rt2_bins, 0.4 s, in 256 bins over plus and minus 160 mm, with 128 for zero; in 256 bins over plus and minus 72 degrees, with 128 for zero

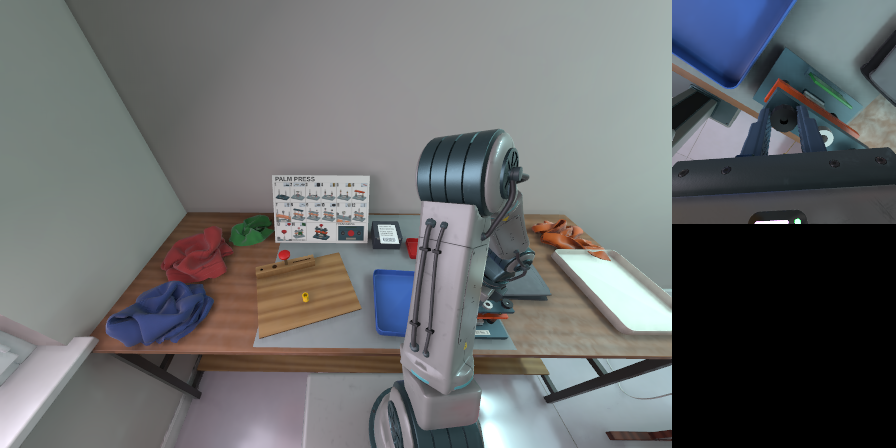R 345 -248 937, 0 0 -100, 64 -77 0, 27. Base. Head 0 42. Camera 7 150 1554, 74 0 -67, 0 -100 0

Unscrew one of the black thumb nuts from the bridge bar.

0 128 128 128 128 128 208 254 128 128 128 128 128
